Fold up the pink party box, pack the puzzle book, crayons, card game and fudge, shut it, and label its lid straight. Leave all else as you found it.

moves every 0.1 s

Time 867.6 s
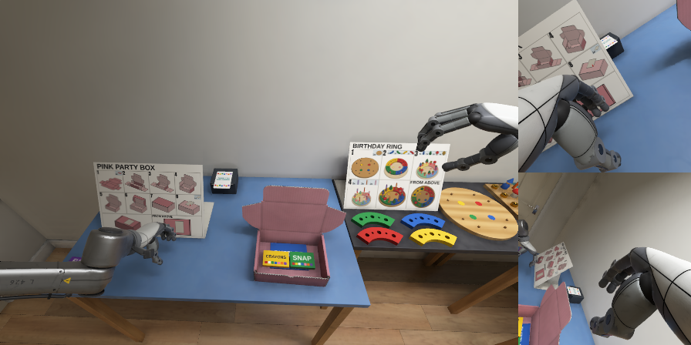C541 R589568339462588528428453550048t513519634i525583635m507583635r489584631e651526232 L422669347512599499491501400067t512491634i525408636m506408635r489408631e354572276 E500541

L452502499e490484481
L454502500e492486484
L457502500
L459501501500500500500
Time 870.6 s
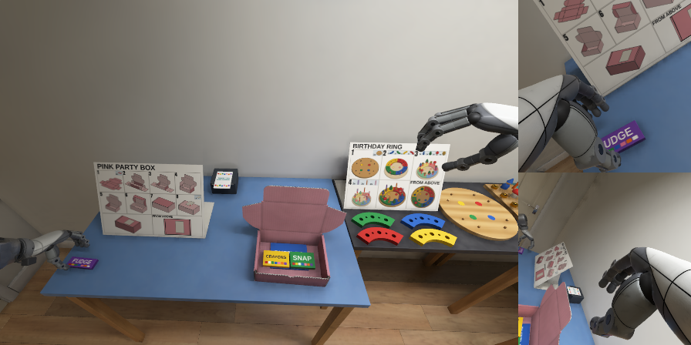C541 R589568339462588528428453550048t513519634i525583635m507583635r489584631e651526232 L340685350512599499489500401067t512491634i525408636m506408635r489408631e351582261 E500541

L502511498t501497500i500504500m500504500r500504500
L502515499500501500500t501496500i500505500m500505500r500505500
L501515500i500505500m500505500r500505500
L502514499t501496500i500505500m500504500r500504500
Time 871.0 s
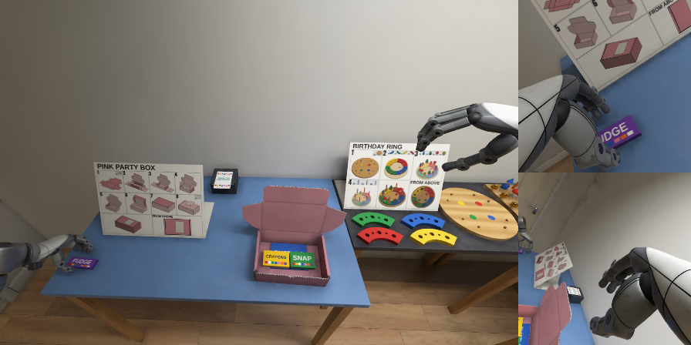C541 R589568339462588528428453550048t513519634i525583635m507583635r489584631e651526232 L341691350513599499488500401058t512487634i525413636m506414635r489413631e354588262 E500541

L501511498t501496500
L500506498t501496500
Lt500495500i499503500m500502500
Lt500499500i499500500m500501500
Li500499500
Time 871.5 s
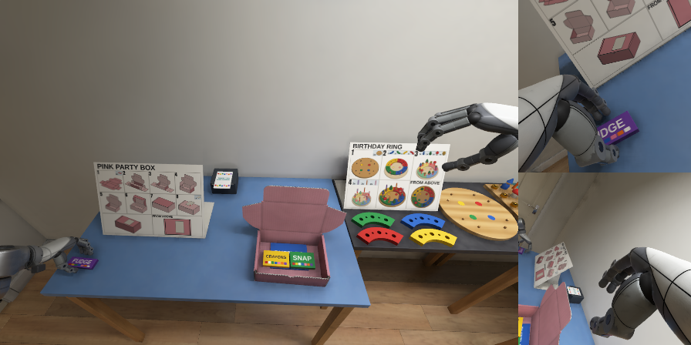C541 R589568339462588528428453550048t513519634i525583635m507583635r489584631e651526232 L341694350512599499488500401050t513482634i524417636m506416635r489415631e355591263 E500541

Lt500501500
L501500499
hold
L501501499
L501501499
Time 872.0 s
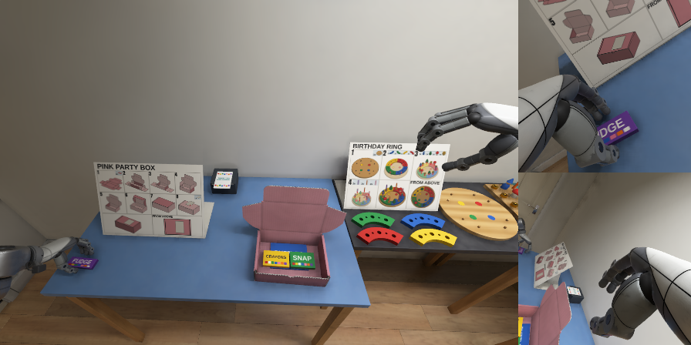C541 R589568339462588528428453550048t513519634i525583635m507583635r489584631e651526232 L341694350512599499488500401050t513483634i525416636m506416635r489415631e355592263 E500541

L501502499
L500501499
L500501499
L500501499
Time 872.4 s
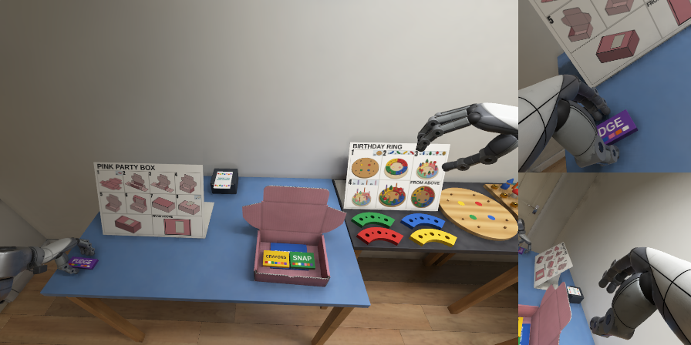C541 R589568339462588528428453550048t513519634i525583635m507583635r489584631e651526232 L341696350512599499488500401050t513483634i525416636m506416635r489415631e356593263 E500541

L500501498
L500501498
L500499499
hold
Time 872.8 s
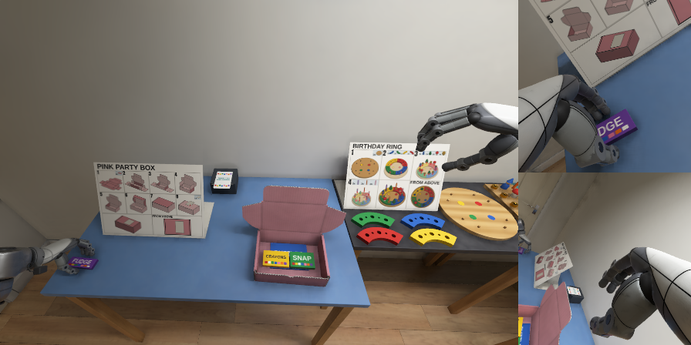C541 R589568339462588528428453550048t513519634i525583635m507583635r489584631e651526232 L341696350512599499488500401050t513483634i525416636m506416635r489415631e356593263 E500541

hold
hold
Lm500499500
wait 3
L501499499m501500500
hold
hold
L499498498502500500500t500498500i500502500m500501500r500501500
L499498498503499500500t501495500i500505500m499505500r500505500
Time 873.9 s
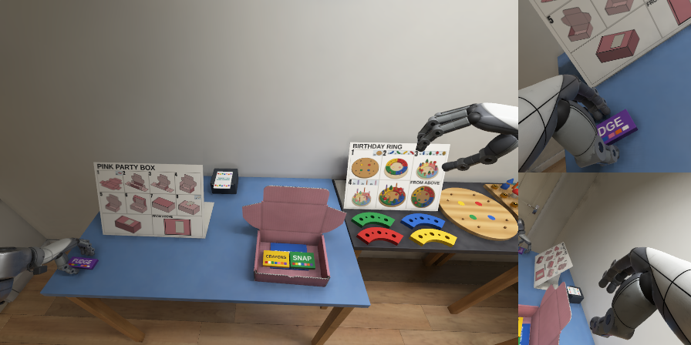C541 R589568339462588528428453550048t513519634i525583635m507583635r489584631e651526232 L341696349512599500488501401050t513482634i525416636m507416635r489415631e356593262 E500541

L499499498i500505500
L500500499t501495500i500506500m500505500r500505500
Lt501496500i500506500m500505500r500505500
Lt501496500i500506500m500505500r500505500
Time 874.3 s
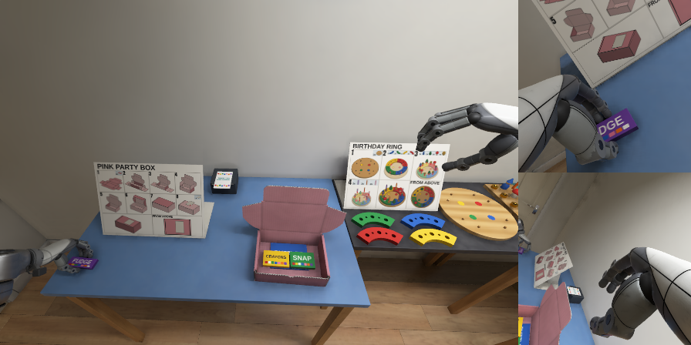C541 R589568339462588528428453550048t513519634i525583635m507583635r489584631e651526232 L341696349512599501489503401037t514476634i525424636m507423635r489422631e356594262 E500541

Lt501496500i500506500m500505500r500505500
Lt500501500i500501500m500505500r500505500
Lt500497499i500503499m500501500r500506500
Lt501489498i499506498m500501499r500505500
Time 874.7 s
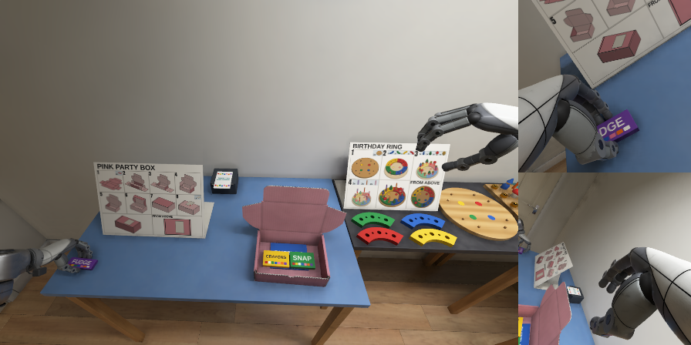C541 R589568339462588528428453550048t513519634i525583635m507583635r489584631e651526232 L341696349512599501489503401034t514477634i525427636m506427636r489427632e356594262 E500541

Lt502482496i499509498m500502499r500501500
Lt502480496i499509498m500504499r500502499
Lt502481496i499510498m500504499r500503499
Lt501482495i499511497
Lt501482495r500503499
Lt501482495
L501498500t501482496
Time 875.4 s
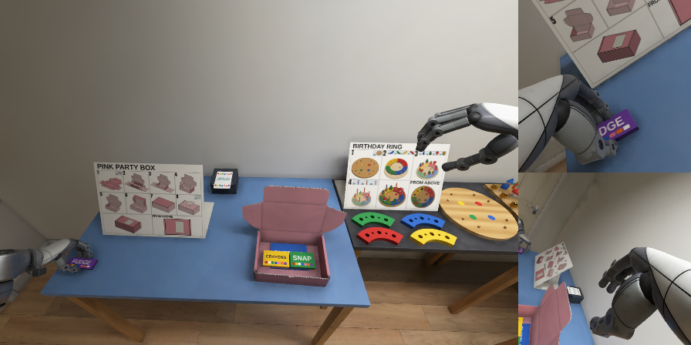C541 R589568339462588528428453550048t513519634i525583635m507583635r489584631e651526232 L341696349512599501489503401031t514475634i525428635m507427635r489427632e356594261 E500541

L501497500t501482496
L500494500t501482496
L500491499t501482496
L502488498t501482496
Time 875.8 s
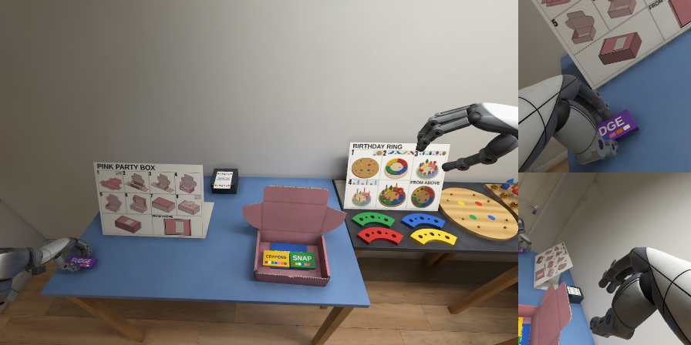C541 R589568339462588528428453550048t513519634i525583635m507583635r489584631e651526232 L341694350512599501489503401031t514475634i525428635m507427635r489427632e355592261 E500541

L511483498t501482496
L519477499t501482496
L523475500t501482496
L525477500t501482496
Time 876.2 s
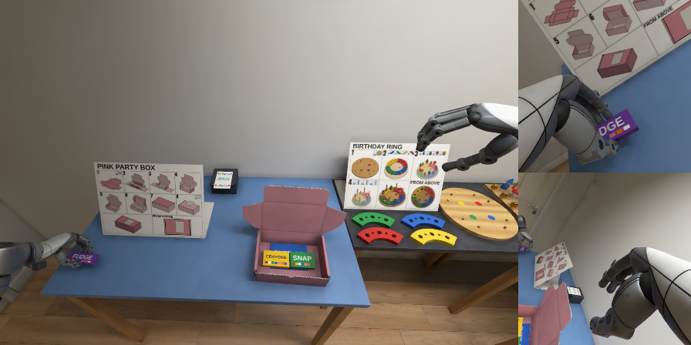C541 R589568339462588528428453550048t513519634i525583635m507583635r489584631e651526232 L347685350512599501490503401031t514475634i525428635m507427635r489427632e351583258 E500541

L526480499t501482496
L527484497t501482496
L529489497t501482496
L530493498t501482496i499510498
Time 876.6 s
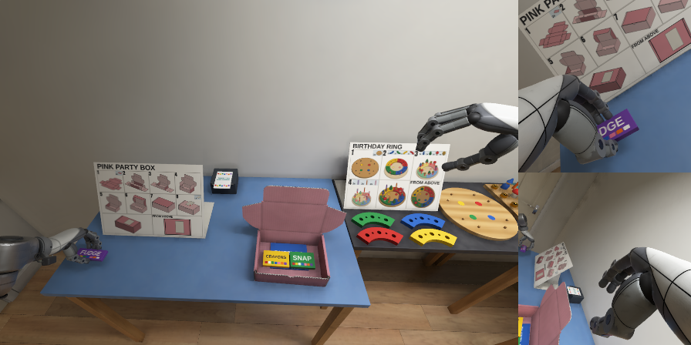C541 R589568339462588528428453550048t513519634i525583635m507583635r489584631e651526232 L359679349512599501490503401031t514475634i525428635m507427635r489427632e349575256 E500541

L532495498t501482496
L534496498t501482496
L536496499t501482496i499510497
L537495499t501482496
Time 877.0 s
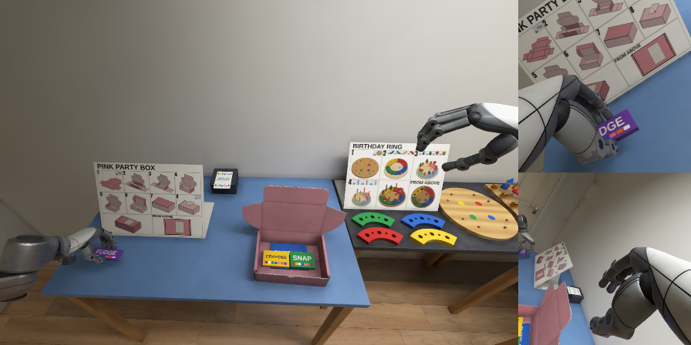C541 R589568339462588528428453550048t513519634i525583635m507583635r489584631e651526232 L374677349512599501490503401031t514475634i525428636m507427635r489427632e348573258 E500541

L538494499t501482496
L539494498t501482495
L541495497t501482496
L541495497t501482496e504499516
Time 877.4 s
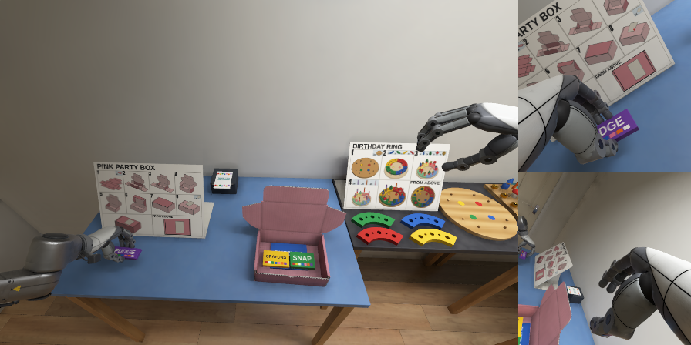C541 R589568339462588528428453550048t513519634i525583635m507583635r489584631e651526232 L391675348512599501490503401031t514475634i525428636m507427635r489427632e349572262 E500541

L541494497t501482496
L542493498t501482496
L544492498t501482496
L544491498t501482496
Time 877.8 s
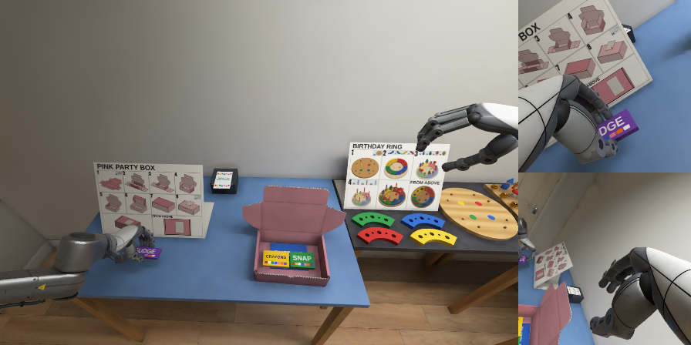C541 R589568339462588528428453550048t513519634i525583635m507583635r489584631e651526232 L409673347512599501490503401031t514475634i525428636m507427635r489427632e351573268 E500541

L544493498t501482496
L543495498t501482496
L544496498t501482496e513514523
L544496497500500500500t501482496e515515525
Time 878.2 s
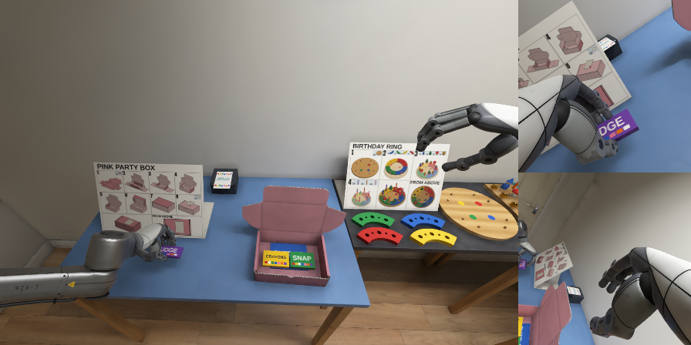C541 R589568339462588528428453550048t513519634i525583635m507583635r489584631e651526232 L428671347512599501490503401031t514475634i525428636m507427635r489427632e355579276 E500541

L546495497t501482496e517519525
L548495497t501482496e520521526
L547495499t501482496e523521526
L544495500t501482496e525520526
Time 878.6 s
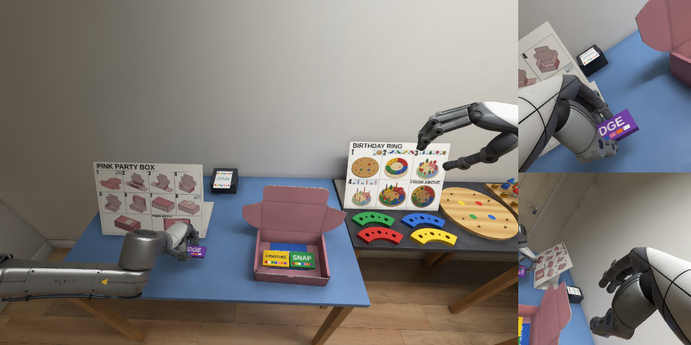C541 R589568339462588528428453550048t513519634i525583635m507583635r489584631e651526232 L449669346512599501490503401031t514474634i525428636m507427635r489427632e364587287 E500541

L544497501t501482496e528520527
L545499503t501482496e531521527
L544499504t501482496e533520526
L544499503t501482496e534518525
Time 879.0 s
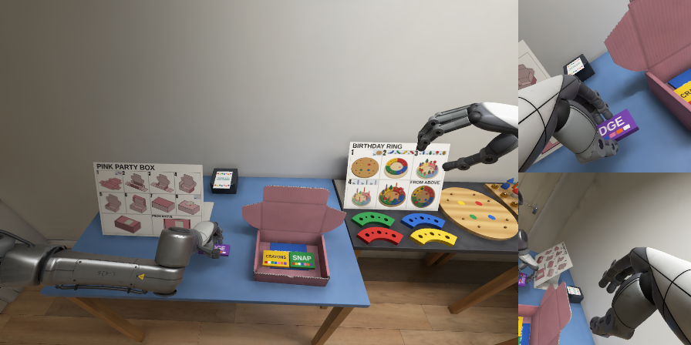C541 R589568339462588528428453550048t513519634i525583635m507583635r489584631e650526232 L468668347512599501490502401031t514474634i525428636m507427635r489427632e376596298 E500541

L543498503t501482496e536516524
L541497503t501482496e536514522
L540497503t501482496e536513520
L539498503t501482496e536512518
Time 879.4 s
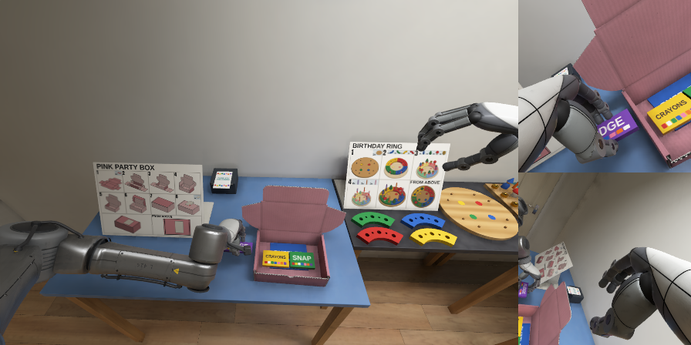C541 R589568338462588528428453550048t513519634i525583635m507583635r489584631e650526232 L487668349512599501490502401031t514474634i525428636m507427635r489427632e391602307 E500541

L538499502t501482496e536511515
L537500501t501482496e536510513
L536500500t501482496e535509512
L534500500t501482496e535508511
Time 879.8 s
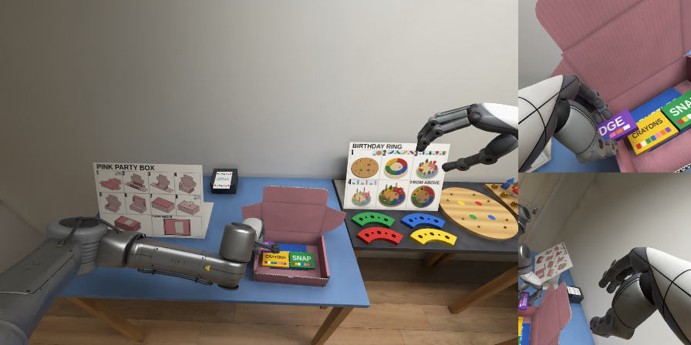C541 R589568338462588527428453550048t513519634i525583635m507583635r489584631e650526232 L503668350512599501490502401031t514474634i525428636m507427635r489427632e407607313 E500541

L533501502t501482496e533507509
L530504503t500482496e532506506
L522513502t500482496e526509501
L514522501t500482495e519512497
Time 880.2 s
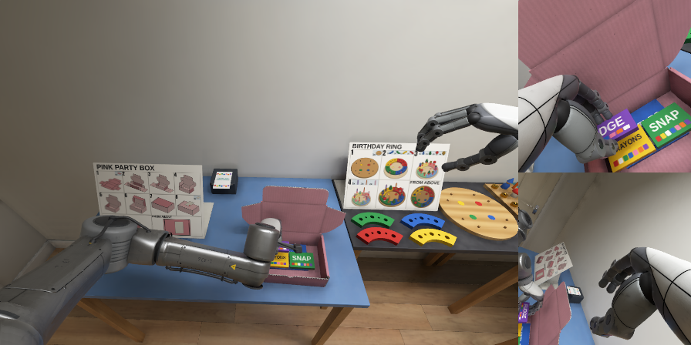C541 R589569338462588528428453550048t513519634i525583635m507583635r489584631e650526232 L516672351512599501490502401031t514474634i525428636m507427635r489427632e419610315 E500541

L506527499t500482495e512514493
L501528498t500482496e507513492
L499529499t500482496e507513491
L499527499t500482496e507512492
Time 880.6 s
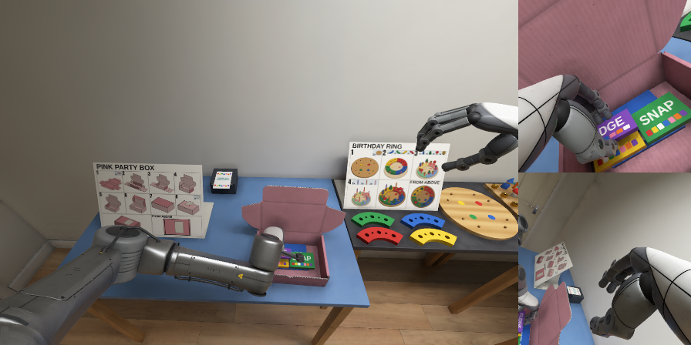C541 R589568338462588528428453550048t513519634i525583635m507583635r489584631e650526232 L519684351512599501489502401031t514474634i525428636m507427635r489427632e423616312 E500541

L500516499t500482496
Lt500482496
Lt500482496
L498499499t500482496
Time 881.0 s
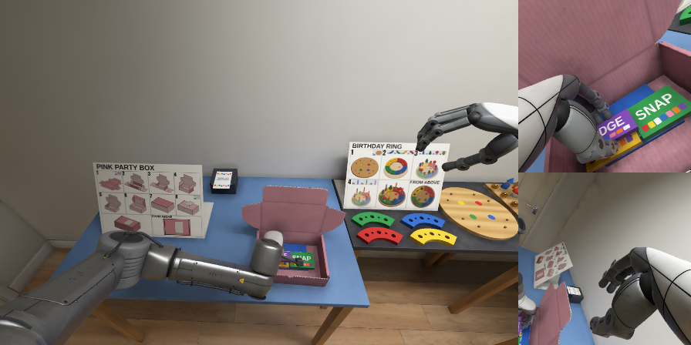C541 R589568338462588528428453550048t513519634i525583635m507583635r489584631e650526232 L519688351512599501490502401031t514474634i525428636m507427635r489427632e424617311 E500541

L498499499500499500500t500482496
Lt500482496
L499499499t500482496
L499501499t500482496
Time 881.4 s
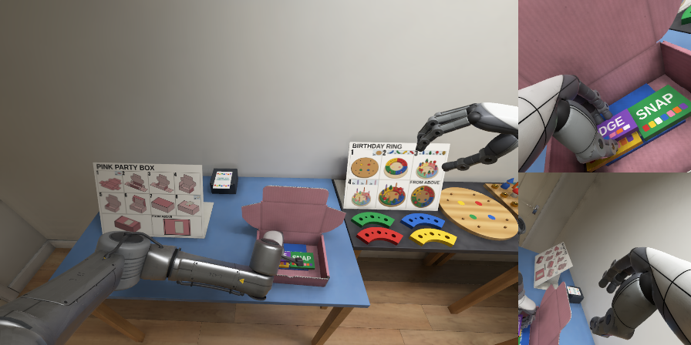C541 R589568338462588528428453550048t513519634i525583635m507583635r489584631e650526232 L519688351512599501490502400031t514474634i525428636m507427635r489427632e424618311 E500541

Lt500482496r500504499
L498501499t500482495
L498502499t500482495
L498502499t500482496
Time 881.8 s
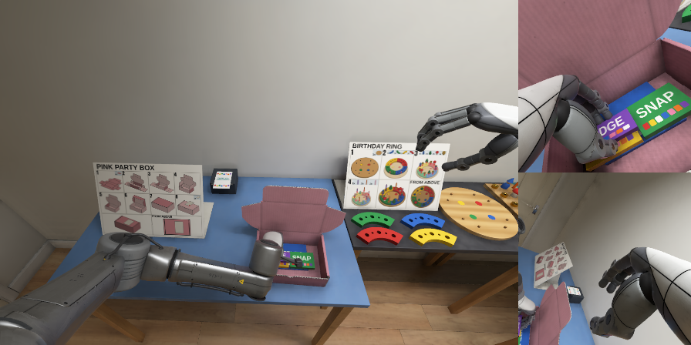C541 R589568338462588528428453550048t513519634i525583635m507583635r489584631e650526232 L518690351512599501490502400031t514474634i525428635m507427635r489427632e424618310 E500541

L499502499t500482496
L499502499t500482496
L499499499t500482496i499509498
Lt500482496
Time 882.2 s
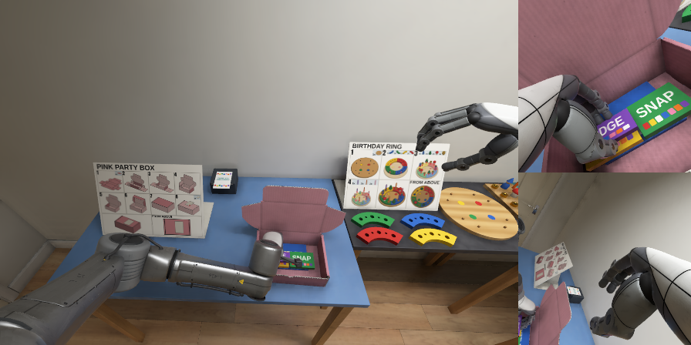C541 R589568339462588528428453550048t513519634i525583635m507583635r489584631e650526232 L518690352512599501490502400031t514474634i525428635m507427635r489427631e424618310 E500541

Lt500482496
Lt500482496
Lt500482496
Lt500482496
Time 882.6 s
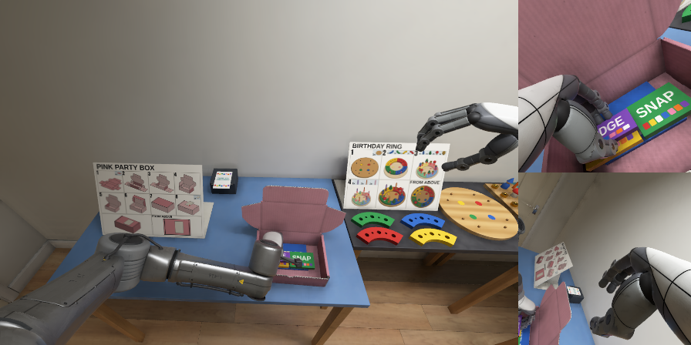C541 R589568338462588528428453550048t513519634i525583635m507583635r489584631e650526232 L518690351512599501490502400031t514474634i525428636m507427635r489427632e424618310 E500541

Lt500482496
L499499499t500482496
Lt500482496
Lt500482496
Lt500482496
Lt500482496
Lt500482496
Lt500482496
Lt500482496
L498499499t500482496
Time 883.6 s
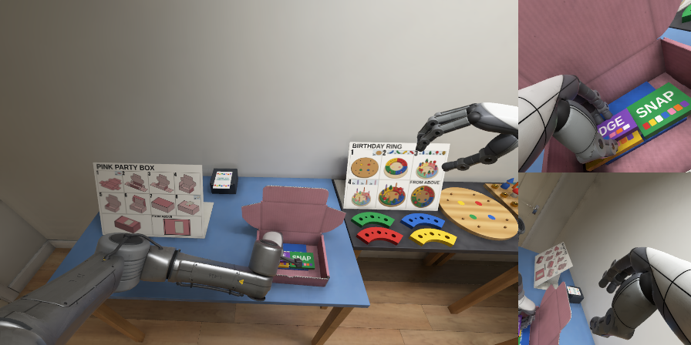C541 R589568338462588528428453550048t513519634i525583635m507583635r489584631e650526232 L518690351512599501490502400031t514474634i525428636m507427635r489427632e424618310 E500541

Lt500482496
Lt500482496
Lt500482496
Lt500482496
Lt500482496
Lt500491498i499505499m500502499r500502499
Lt500500499i500501500m500501500r500501500
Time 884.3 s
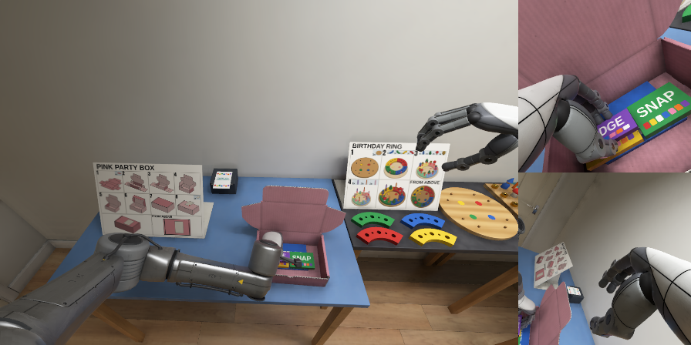C541 R589568338462588528428453550048t513519634i525583635m507583635r489584631e650526232 L518690351512599501490502400031t514475634i525427636m507427635r489427631e424618310 E500541

Lt500501500i500499500m500499500r500499500
hold
Lt500499500i500499500m500498500r500498500
L499499499t500501500i500498500m500498500
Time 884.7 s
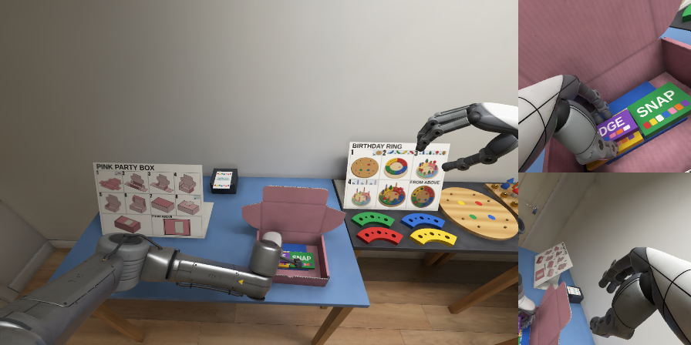C541 R589568338462588528428453550048t513519634i525583635m507583635r489584631e650526232 L518690351512599501490502400035t514477634i525426636m507426635r489426632e424618310 E500541

Lt499504500i500495500m500495500r500495500
Lt499506500i500492500m500493500r500491500
Lt499504500
Lt500501500r500496500
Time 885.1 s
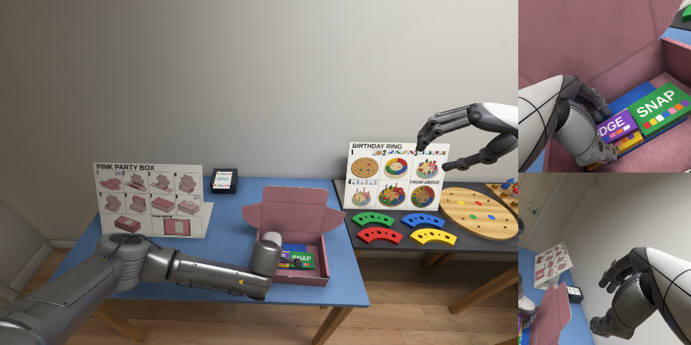C541 R589568338462588528428453550048t513519634i525583635m507583635r489584631e650526232 L518690351512599501490502400047t513482634i525418636m507419635r489418632e424618310 E500541

hold
hold
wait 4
L499493499
L499481498
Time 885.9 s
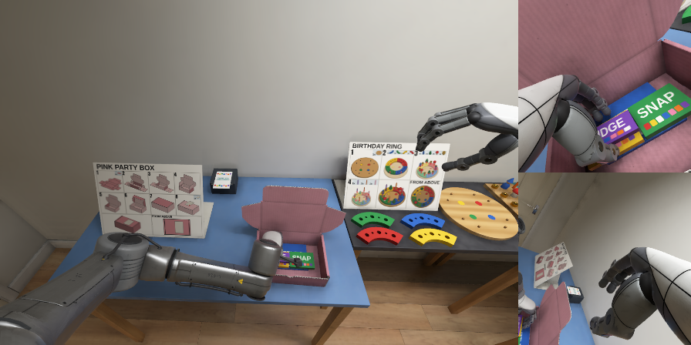C541 R589568338462588528428453550048t513519634i525583635m507583635r489584631e650526232 L518688351512599501490502400047t513481634i525417636m507418635r489417632e423618310 E500541

L498472498
L499468499e496486511
L499468499e496484512
L497469499e495485510
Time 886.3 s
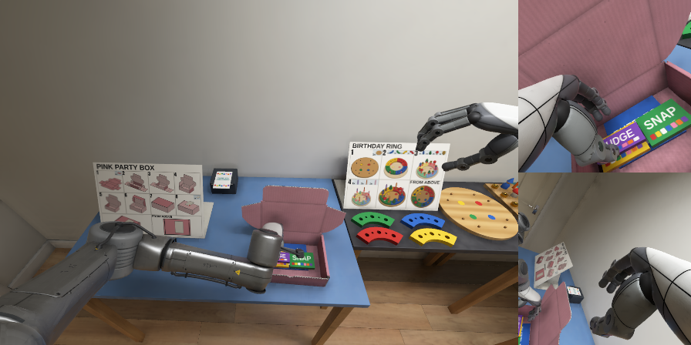C541 R589568338462588528428453550048t513519634i525583635m507583635r489584631e650526232 L517674351512599502490503400047t513481634i525417636m507418635r489417632e421613314 E500541

L493473498503501500500e492489506
L489481497507503500500
L484488498511504499500
L480493498512504499500
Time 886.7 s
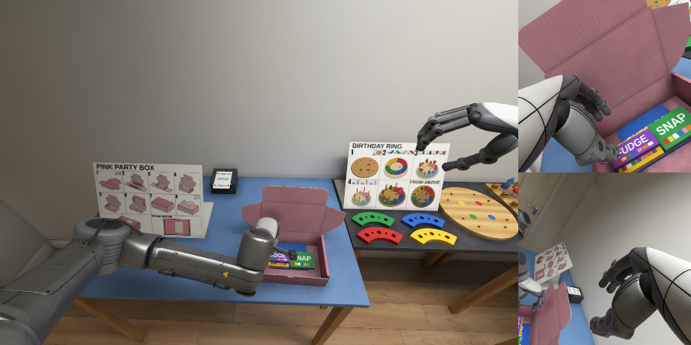C541 R589568338462588528428453550048t513519634i525583635m507583635r489584631e650526232 L512667351513598513486515402047t513481634i525417636m507418635r489417632e415610314 E500541

L477495498513505499500
L475495497513505499500e474498490
L475495497513504499500e474497489
L475496497513505499500e474498487
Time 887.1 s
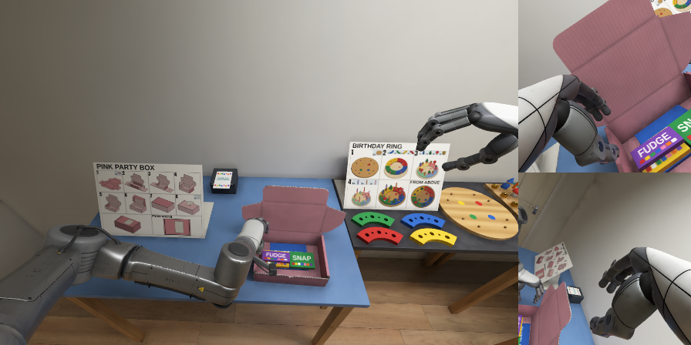C541 R589568338462588528428453550048t513519634i525583635m507583635r489584631e650526232 L502664351516594531480534408047t513481634i525417636m507418635r489417632e403609310 E500541

L475496498514505499500e474498486
L475496499515505499500e475497486
L476496501514505498500
L477497504513505497500
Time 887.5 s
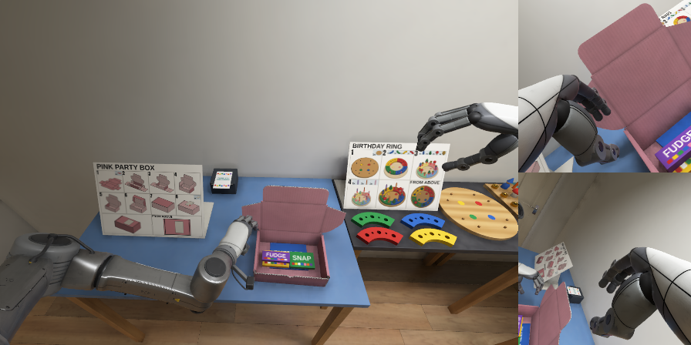C541 R589568339462588528428453550048t513519634i525583635m507583635r489584631e650526232 L493661352521585548475552419047t513481634i525417636m507418635r489417632e392608304 E500541

L478499506513505496500
L479500507513506495500
L481501507512506495500e485495491
L482501508512505495500e490494494
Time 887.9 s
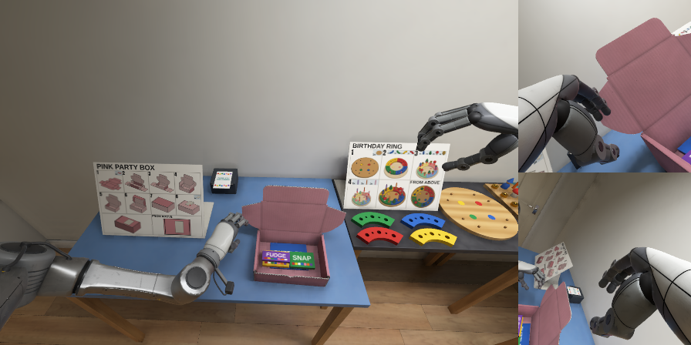C541 R589568339462588528428453550048t513519634i525583635m507583635r489584631e650526232 L485660356530573561473568432047t513481634i525417636m507418635r489417632e384606298 E500541

L483501509511505495500e492496495
L484501509510505495500e494496497
L484501508510504496500e496496499
L484500507510504496500
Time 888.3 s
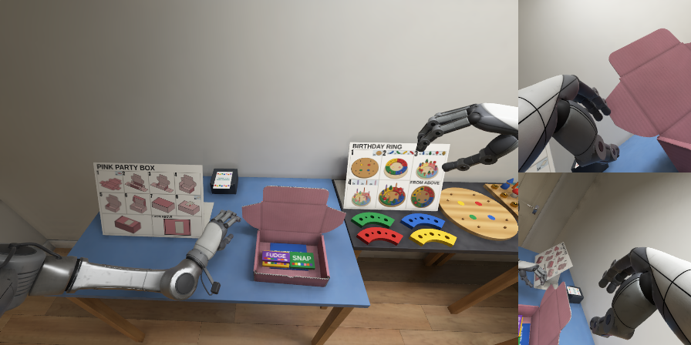C541 R589569339462588528428453550048t513519634i525583635m507583635r489584631e650526232 L479661361539560570474580446047t513481634i525417636m507418635r489417632e381605296 E500541

L485500506510504496500
L486499507509504496500
L486499507509504497500
L486499507509504497500
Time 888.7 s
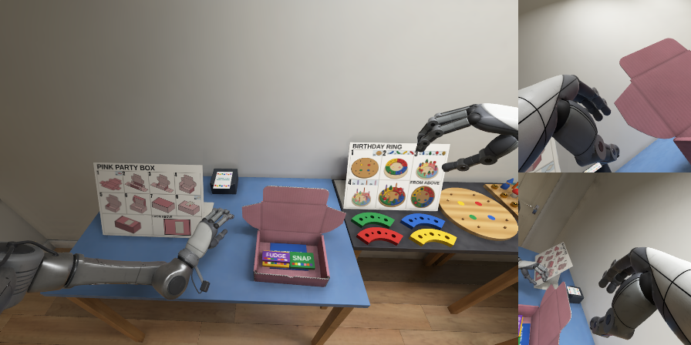C541 R589569339462588528428453550048t513519634i525583635m507583635r489584631e650526232 L473660364547547575475588460047t513481634i525417636m507418635r489417632e381604296 E500541

L489500505506503497500
hold
L498499500501500500500
hold
hold
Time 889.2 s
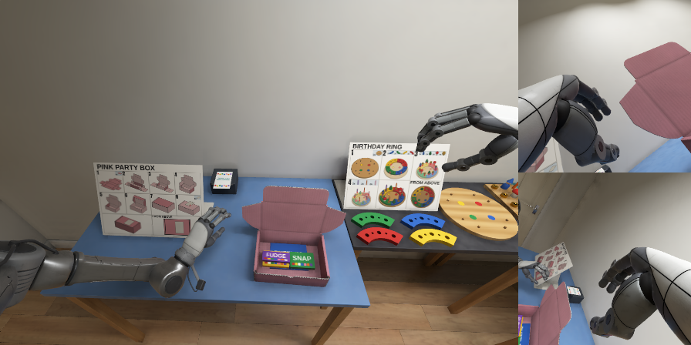C541 R589569338462588528428453550048t513519634i525583635m507583635r489584631e650526232 L471660365549543576476590464047t513481634i525417636m507418635r489417632e381604297 E500541

R498498500
R496496504501501500500
R492493512502503501500
R486488521504505503500
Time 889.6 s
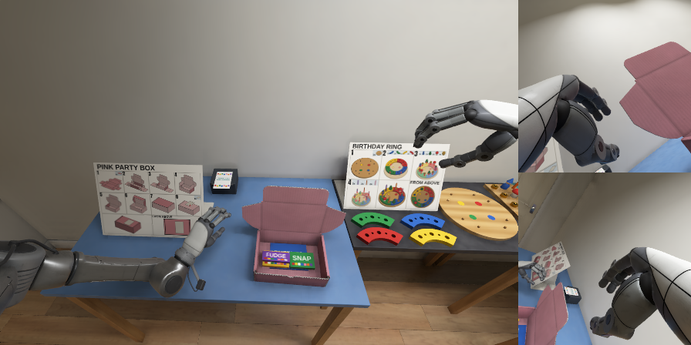C541 R588567341462587529429452551048t513519634i525583635m507583635r489584631e650526234 L471660365549543576476590464047t513481634i525417636m507418635r489417632e381604297 E500541

R480483530505507504500
R475480537505509504500
R471477542505511505500
R467476544505513507500
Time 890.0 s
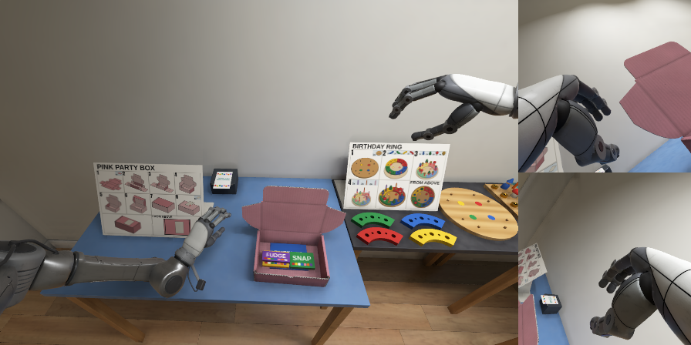C541 R578559358460583540439444556048t513519634i525583635m507583635r489584631e650525247 L471660365549543576476590464047t513481634i525417636m507418635r489417632e381604297 E500541

R464477544504514508500
R462480542501516509500
R461483540498517509500
R461489535496518509500e486516554
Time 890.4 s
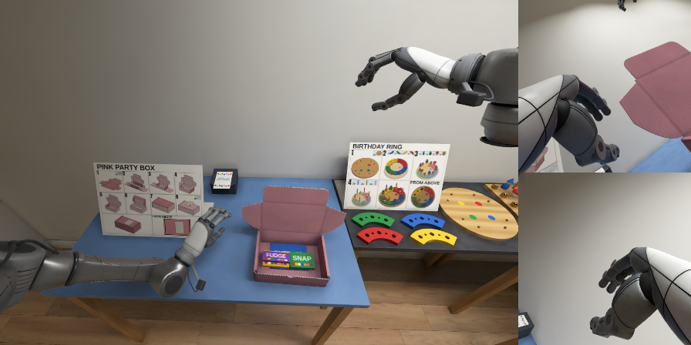C541 R563551377460578548460438567048t513519634i525583635m507583635r489584631e647527267 L471660365549543576476590464047t513481634i525417636m507418635r489417632e381604297 E500541

R461497528493518508500e484520554 L500499499
R462506519489517507500e481523553
R464513511487516505500e478524551
R467520502485515503500e476526547
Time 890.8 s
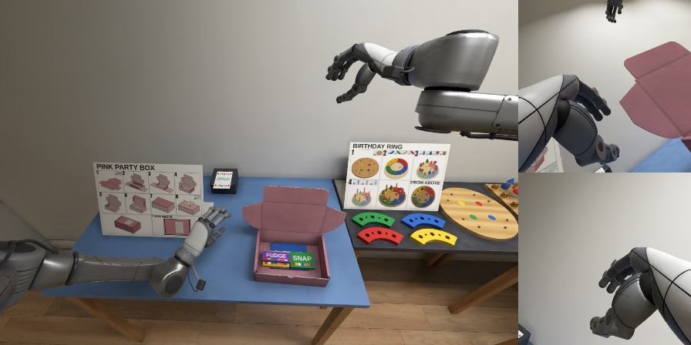C541 R547554387463581545485447584048t513519634i525583635m507583635r489584631e640535288 L471660365549543576476590464047t513481634i525417636m507418635r489417632e381604296 E500541

R470523495483514501500e475526543
R474525488482512498500e474525539
R478525484483509496500e474524534
R483523482484507495500e477522528
